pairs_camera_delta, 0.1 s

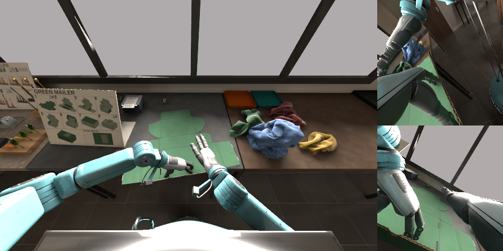R 43 152 552, -28 35 90, -2 -94 35, 30, tips 55 104 74, 27 144 97, 4 154 102. L -46 221 581, 0 66 75, -98 15 -13, 96, tips 15 12 123, 21 -106 124, 4 -107 126. Base. Head 0 49. Camera 1452, 0 -66 -75

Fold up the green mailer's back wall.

R: position x=+5 y=-8 z=-1 rotation rx=-3.2 ry=-7.0 rz=+4.2 grip=+1 thumb thumb_x=+0 thumb_y=+0 thumb_z=+0 index index_x=+0 index_y=+0 index_z=+0 middle middle_x=+0 middle_y=+0 middle_z=+0 | L: position x=+0 y=+1 z=+1 thumb thumb_x=+0 thumb_y=+0 thumb_z=+1 index index_x=+0 index_y=+1 index_z=+0 middle middle_x=+0 middle_y=+0 middle_z=+0 | base forward=+0 left=+0 turn_left=+0.0 | head pan=+0.2 tilt=-0.1
